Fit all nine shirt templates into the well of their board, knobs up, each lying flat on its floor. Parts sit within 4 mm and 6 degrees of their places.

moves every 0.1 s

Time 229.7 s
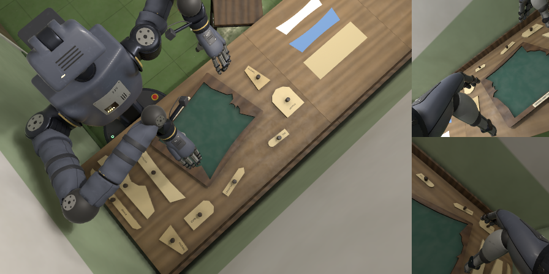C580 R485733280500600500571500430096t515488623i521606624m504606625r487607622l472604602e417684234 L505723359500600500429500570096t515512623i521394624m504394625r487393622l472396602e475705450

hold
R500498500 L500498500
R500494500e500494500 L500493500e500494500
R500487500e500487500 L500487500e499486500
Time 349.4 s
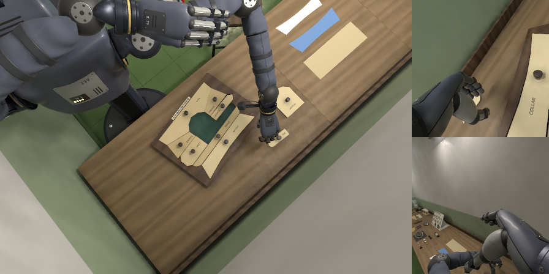C580 R498619335555564553582470451096t515488623i521606624m504606625r487607622l472604602e386608275 L561773302500600500473500596034t515478625i521429625m504428625r487428622l472426609e531679385

L516499494500481500500
L514499495500481500500
L513500496500480500500
L513500496500480499500i500499500
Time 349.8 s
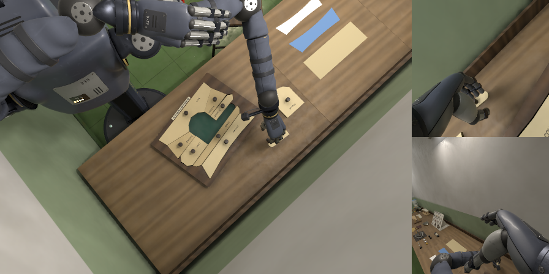C580 R498619335555564553582470451096t515488623i521606624m504606625r487607622l472604602e386608275 L567773299499600500447499585034t515478625i521429625m504428625r487428622l472426609e532680383

L513500496500481499500
L513500496500481500500
L513500497500481500500
L513500498500481500500t500501500m500499500r500499500
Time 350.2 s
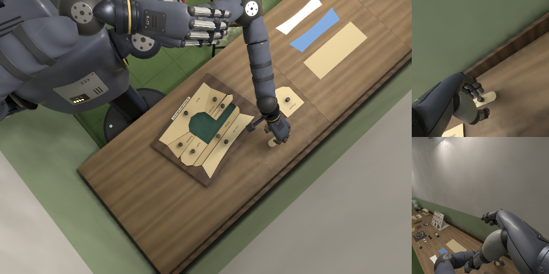C580 R498619335555564553582470451096t515488623i521606624m504606625r487607622l472604602e386608275 L573773298499600500426500567035t515478625i521428625m504428625r487428622l472426609e533683380

L513500498500481500500
L513500499500481499500e503503488
Re500499500 L512500499500481499500
L511500499500481500500l500499500e503505488
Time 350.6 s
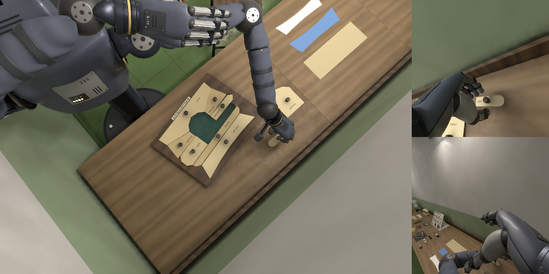C580 R498620335555564553582470451096t515488623i521606624m504606625r487607622l472604602e386607275 L578773297500600500410500543036t514479625i521428625m504427625r487427622l472426609e534685376

L510501499501481500500
L511500499500481500500
L508502500500481500500
L506501501500481500500t501501500i500499500r500499500
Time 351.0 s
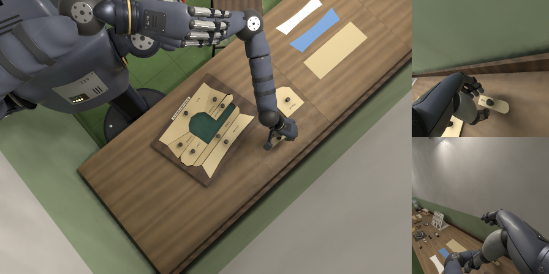C580 R498619335555564553582470451096t515488623i521606624m504606625r487607622l472604602e386607275 L582773297499600500401500516036t514479625i521428625m504427625r487427622l472425609e535688371

L505500500501481500500
L504503499501482500500
L502514500500486500500
L500524501500492500500e501510485
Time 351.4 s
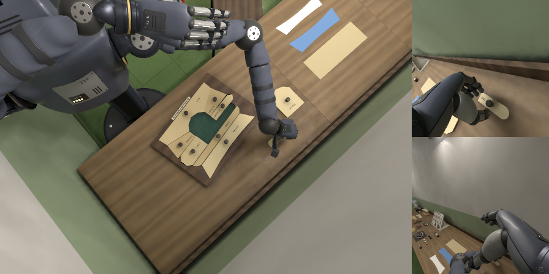C580 R498619335555564553582470451096t515488623i521606624m504606625r487607622l472604602e386607275 L583778297499600500400499493038t515480625i522427625m504427625r487426622l472425609e535691365

L499525501500496499500
L499519500
L499515501
L500510500
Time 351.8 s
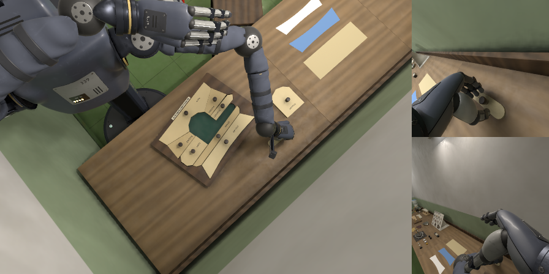C580 R498619335555564553582470451096t515488623i521606624m504606625r487607622l472604602e386607275 L583786298500600500400500490038t515480625i522427625m504427625r487426622l472425609e535695361

L500507499
hold
L500502500
hold
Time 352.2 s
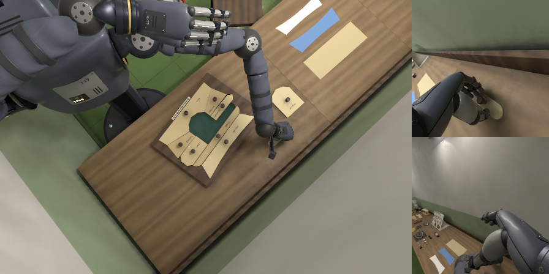C580 R498619335555564553582470451096t515488623i521606624m504606625r487607622l472604602e386607275 L584787297500600500400500490038t515480625i522427625m504427625r487426622l472425609e535696360

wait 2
L500499501
L501500501t500495500i499504500m500504500r500504500l500504500
Lt500494500m500505500r500505500
Lt500494500i500505500m500505500r500505500l500504500
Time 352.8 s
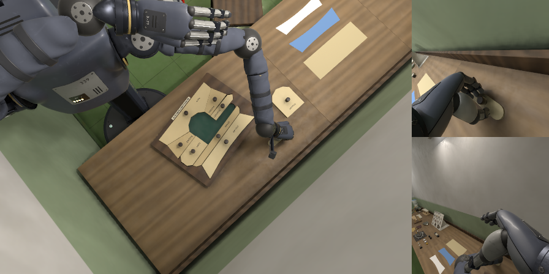C580 R498619335555564553582470451096t515488623i521606624m504606625r487607622l472604602e386607275 L584787298500600500400500490031t515476625i521430625m504430625r487429622l472428609e535696360

Lt500495500i500505500m500505500r500505500l500505500
Lt500495500i500505500m500505500r500505500l500505500
Lt500495500i500505500m500505500r500505500l500505500
Lt499495500i500505500m500505500r500505500l500506500
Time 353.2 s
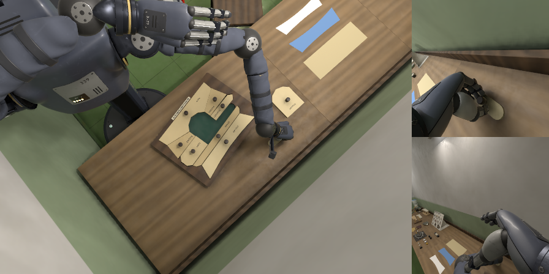C580 R498619335555564553582470451096t515488623i521606624m504606625r487607622l472604602e386607275 L584787298500600500400500490019t516470625i521435625m504436625r487435622l472433609e535696360

Lt499495500i500505500m500505500r500505500l500506500
Lt500495500i500505500m500506500r500505500l500506500
Lt500499500i500505500m500501500r500505500l500506500
Lt501492498i500503499m500502499r500505500
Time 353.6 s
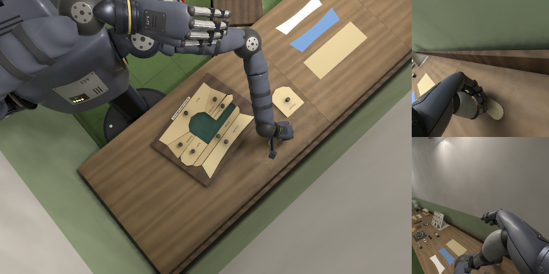C580 R498619335555564553582470451096t515488623i521606624m504606625r487607622l472604602e386607275 L584787298500600500400500490013t515468625i521440626m504440626r487441622l472440609e535696360

Lt501485495i500506498m501503498
Lt502479492i499508496m501505497
Lt501484494i499508497
Lt501484495i499510497m500507498r500502500l500501500
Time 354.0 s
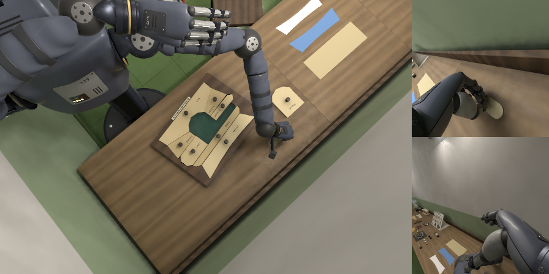C580 R498619335555564553582470451096t515488623i521606624m504606625r487607622l472604602e386607275 L584787298500600500400500490011t516464624i521439625m504439625r487445622l472443609e535696360

Lt501485495m500508498
hold
L500498500
L500489500t501483494i499511496
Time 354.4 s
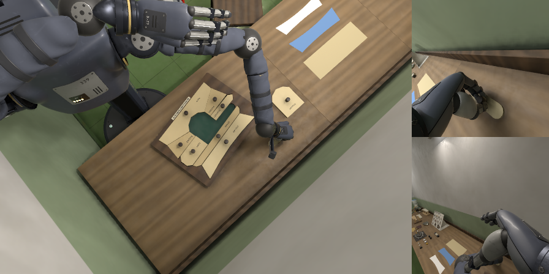C580 R498619335555564553582470451096t515488623i521606624m504606625r487607622l472604602e386607275 L584787298500600500400500491010t515465624i521439626m504440626r487446622l472444609e535696360

L500479501500501501500m501507497
L500475501500504500500t501482494
L499476499500507500500
L497483499500512500500i500511496
